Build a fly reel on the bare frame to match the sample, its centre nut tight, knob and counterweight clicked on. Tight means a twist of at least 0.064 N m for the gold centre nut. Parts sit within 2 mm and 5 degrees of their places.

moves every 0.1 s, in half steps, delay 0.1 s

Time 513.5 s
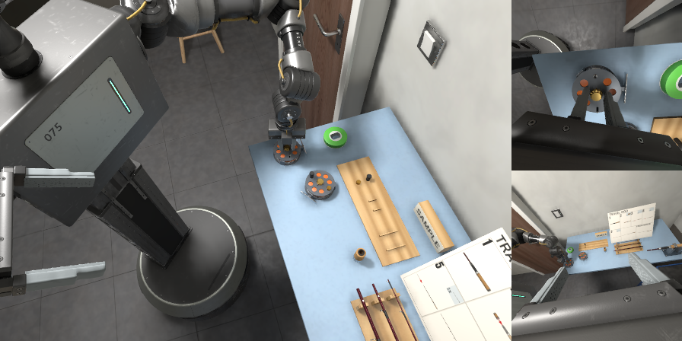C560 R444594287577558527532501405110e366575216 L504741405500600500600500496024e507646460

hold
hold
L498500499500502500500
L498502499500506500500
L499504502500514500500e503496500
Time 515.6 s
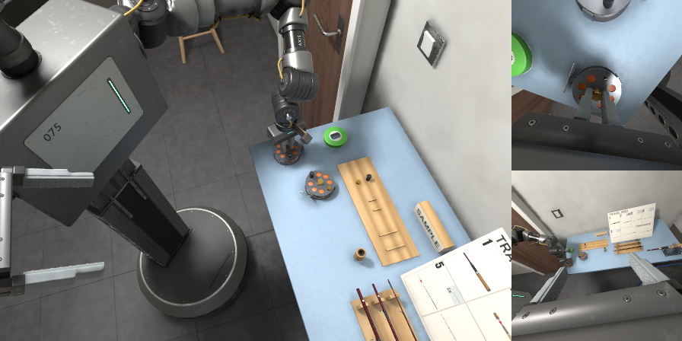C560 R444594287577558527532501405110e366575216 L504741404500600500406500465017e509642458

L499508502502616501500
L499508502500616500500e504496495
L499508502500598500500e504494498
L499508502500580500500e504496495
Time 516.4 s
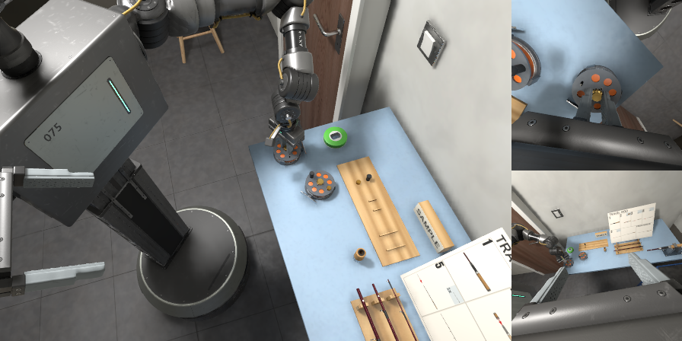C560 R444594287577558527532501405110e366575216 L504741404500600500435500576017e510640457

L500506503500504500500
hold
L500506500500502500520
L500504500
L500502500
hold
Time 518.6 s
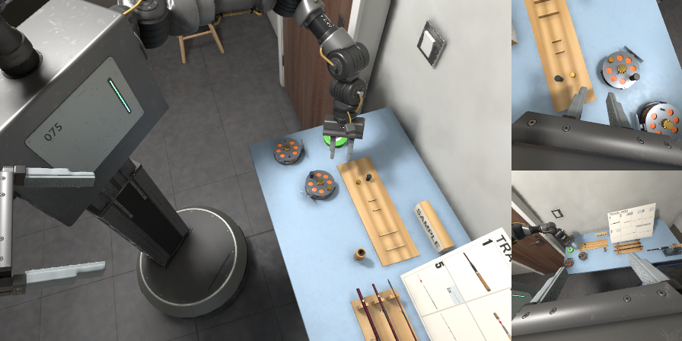C560 R444594287577558527532501405110e366575216 L545730385497588453402507521037e510638459

L569498469480468508500
L568502470480470508500
L567508472480472508500
L550520479484478505500
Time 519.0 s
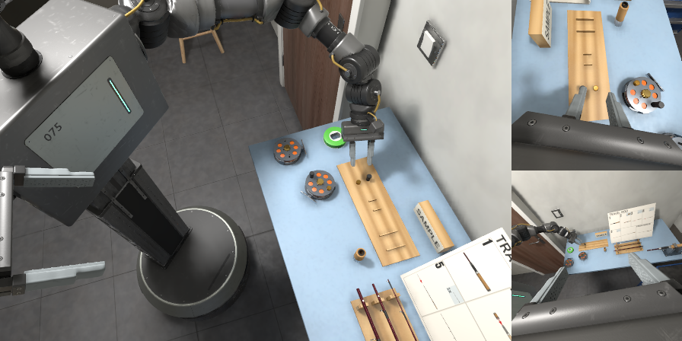C560 R444594287577558527532501405110e366575216 L560730379503580440400503498037e511643453

L531528485490486503500
L514520495
L506506499498498499500
hold
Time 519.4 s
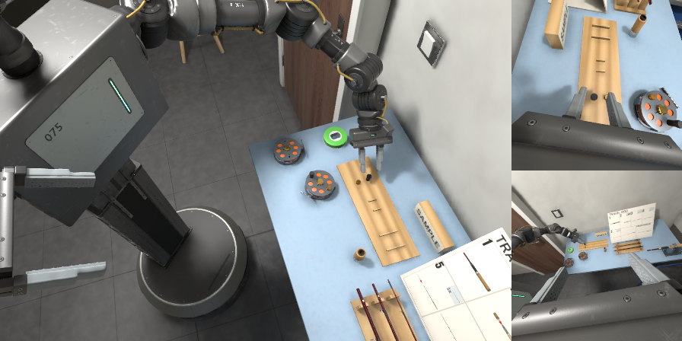C560 R444594287577558527532501405110e366575216 L566734376507577436401500489037e512649448

hold
L500522493
L499544487
L499552487
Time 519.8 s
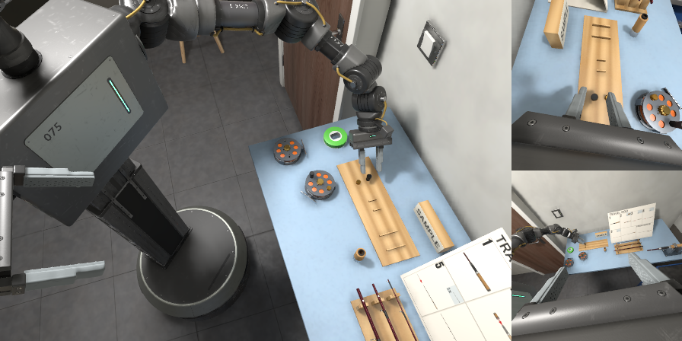C560 R444594287577558527532501405110e366575216 L566737376507576436401500489037e512650447

L502544497500498500500
L500528500
L499510502
hold
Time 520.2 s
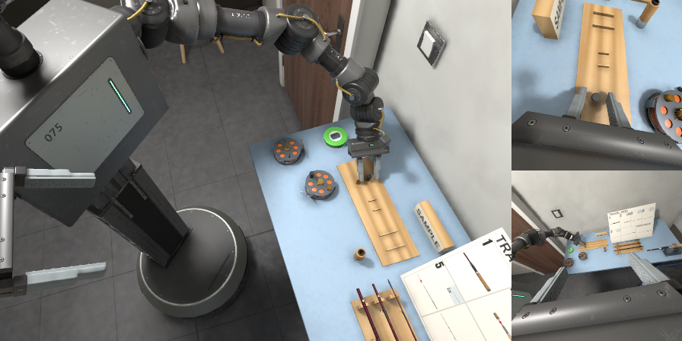C560 R444594287577558527532501405110e366575216 L566745374507576436401500489037e512655441

hold
L500500500500500500463
hold
hold
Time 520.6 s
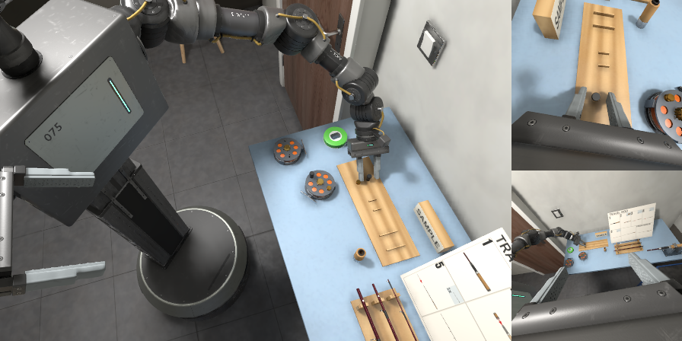C560 R444594287577558527532501405110e366575216 L566745375507576436401500489033e512655441

hold
hold
hold
L500494500
L496472499
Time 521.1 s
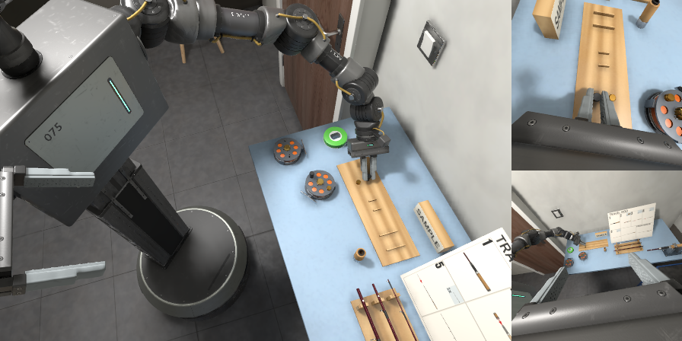C560 R444594287577558527532501405110e366575216 L566745375507576436401500489013e512655441

L488450503500496500500
L463438513500490500500
L438440524500482500500e469462601
L419448530500478500500e459462604
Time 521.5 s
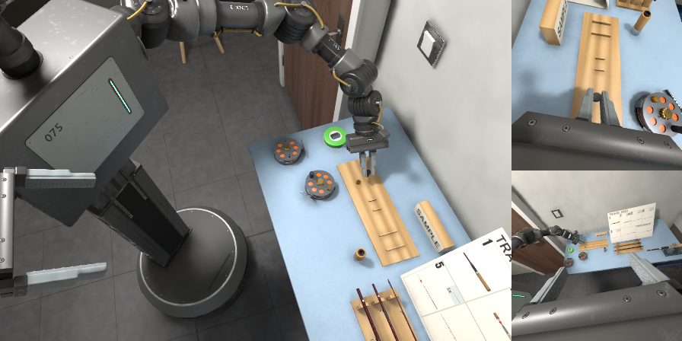C560 R444594287577558527532501405110e366575216 L563736375510577436401500485013e510650450

L411460532499476502500
L403470531499474502500
L403476531499474502500
L403482531500474500500
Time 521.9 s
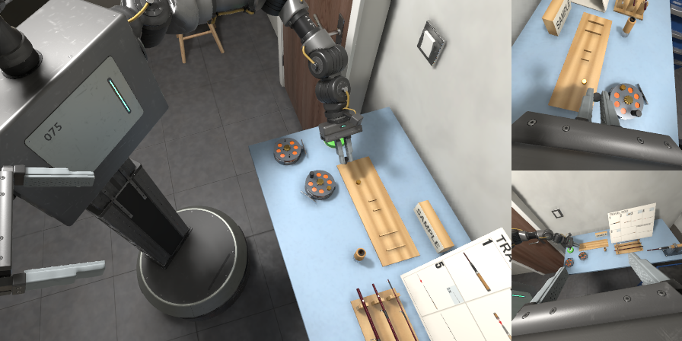C560 R444594287577558527533501405110e366575216 L545727382521577440405500468013e501643470

L405486532500474500500
L409490530497476500500
L412494530497476500500
L418504527500478500500
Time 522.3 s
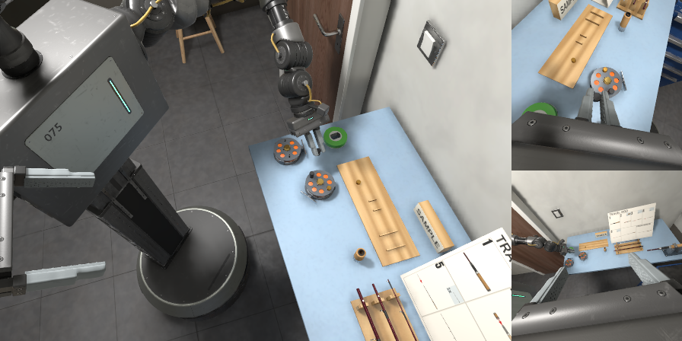C560 R444594287577558527532501405110e366575216 L525724389532577444413500450013e492639482

L427512526500480500500
L440526521500484500500
L455536517500488500500
L474544508500492500500
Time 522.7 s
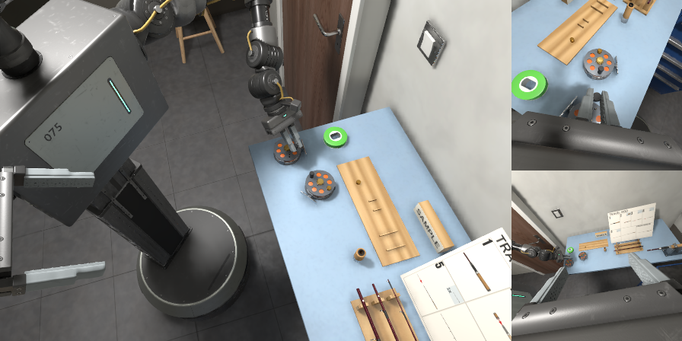C560 R444594287577558527532501405110e366575216 L510726394540577449421500438013e486640486

L489544505
L497528500
hold
hold
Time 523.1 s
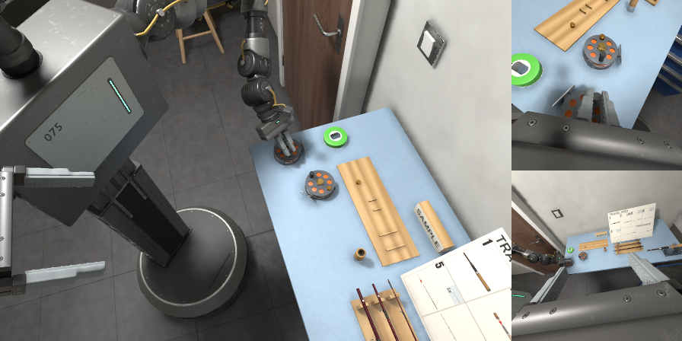C560 R444594287577558527532501405110e366575216 L507734395541577451424500435013e485646485

L500500500
hold
L500502500
L500504500
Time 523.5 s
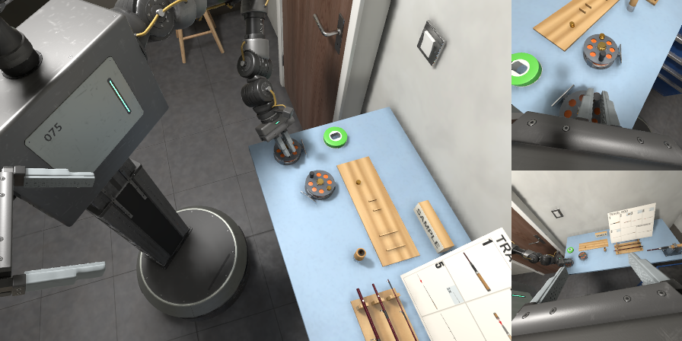C560 R444594287577558527532501405110e366575216 L506734395541577451424500436013e485646485

L500508500
L499510502
L499512502
L500512500
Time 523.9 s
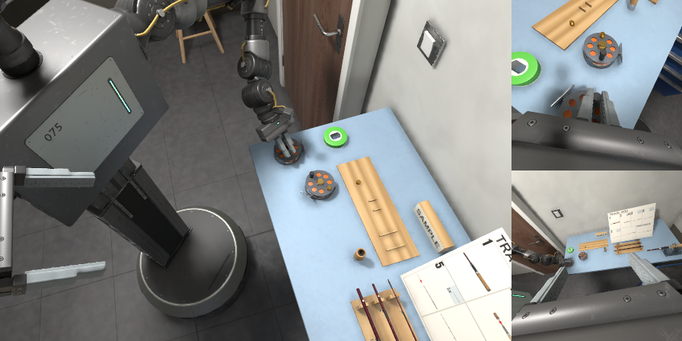C560 R444594287577558527532501405110e366575216 L507736395541577451424500436013e485647484

L498512499e506506492
L498512499
L501510498
L500512500
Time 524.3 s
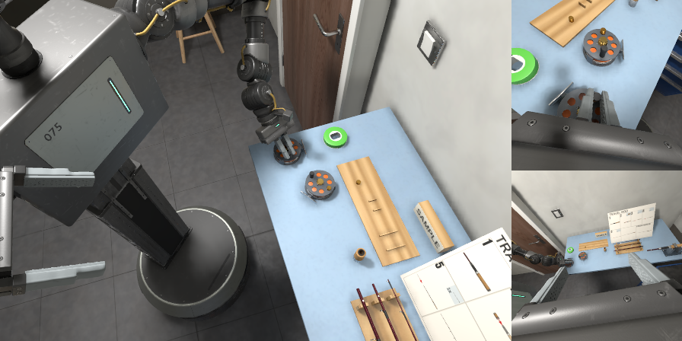C560 R444594287577558527532501405110e366575216 L506738395541577451424500436013e486649483

hold
L499508502
hold
hold
